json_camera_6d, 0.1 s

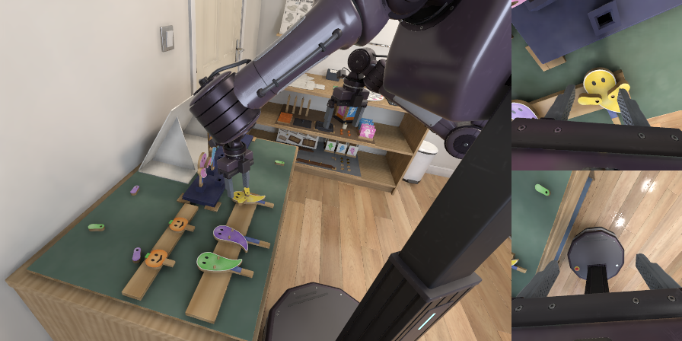R 297 -163 895, -11 82 57, 94 -10 33, 110. L -56 59 832, 4 87 50, 65 -40 64, 60. Base. Camera 1383, 11 -81 -57
{"right": {"position": [0.297, -0.163, 0.895], "rotation": [-0.326, -0.570, 0.755, 0.939, -0.103, 0.328], "gripper": 0.110}, "left": {"position": [-0.056, 0.059, 0.832], "rotation": [-0.756, -0.297, 0.583, 0.653, -0.402, 0.642], "gripper": 0.060}, "base": [0.000, 0.000, 0.000]}

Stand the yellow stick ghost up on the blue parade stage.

{"right": {"position": [0.297, -0.162, 0.895], "rotation": [-0.326, -0.570, 0.754, 0.939, -0.102, 0.328], "gripper": 0.110}, "left": {"position": [-0.059, 0.058, 0.834], "rotation": [-0.844, -0.224, 0.488, 0.533, -0.455, 0.713], "gripper": 0.060}, "base": [0.000, 0.000, 0.000]}
